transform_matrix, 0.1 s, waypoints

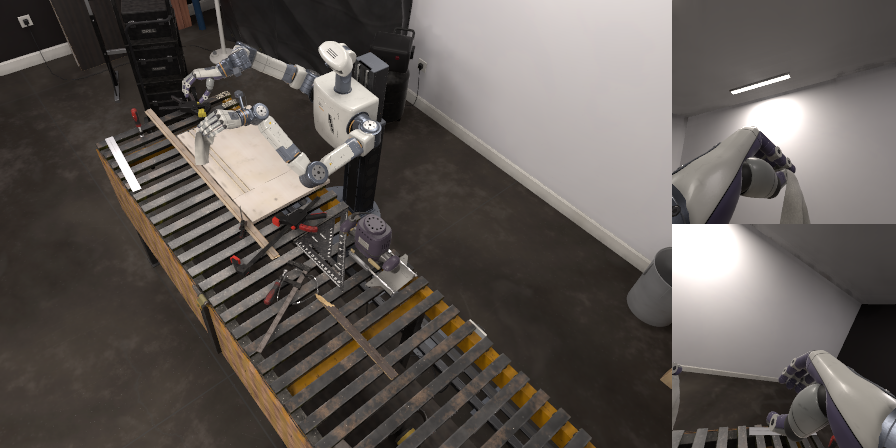R 678 -126 1291, 62 7 -78, 73 -41 54, 42, tips 16 18 125, 21 75 126, 4 75 126, -13 76 122, -27 78 109. L 729 29 1271, 90 -24 -37, -43 -35 -83, 0, tips 13 -45 123, 22 -50 125, 3 -49 127, -12 -47 122, -27 -48 110. Base. Camera 1240 1449 2492, -40 -49 -77, -80 60 4
right matrix: 0.278 0.735 0.619 0.678 0.911 -0.406 0.072 -0.126 0.304 0.544 -0.782 1.291; gripper: 0.042; thumb: 0.016 0.018 0.125; index: 0.021 0.075 0.126; middle: 0.004 0.075 0.126; ring: -0.013 0.076 0.122; little: -0.027 0.078 0.109
left matrix: -0.072 -0.433 0.898 0.729 -0.904 -0.353 -0.243 0.029 0.422 -0.829 -0.366 1.271; gripper: 0.000; thumb: 0.013 -0.045 0.123; index: 0.022 -0.050 0.125; middle: 0.003 -0.049 0.127; ring: -0.012 -0.047 0.122; little: -0.027 -0.048 0.110
base: 0.000 0.000 0.000

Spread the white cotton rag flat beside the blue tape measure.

right matrix: 0.251 0.693 0.675 0.664 0.877 -0.458 0.144 -0.130 0.409 0.556 -0.723 1.284; thumb: 0.015 0.018 0.124; index: 0.022 0.076 0.125; little: -0.028 0.078 0.109
left matrix: 0.007 -0.507 0.862 0.723 -0.950 -0.273 -0.153 0.046 0.313 -0.817 -0.484 1.272; thumb: 0.022 -0.083 0.099; index: 0.017 -0.024 0.112; middle: 0.005 -0.034 0.118
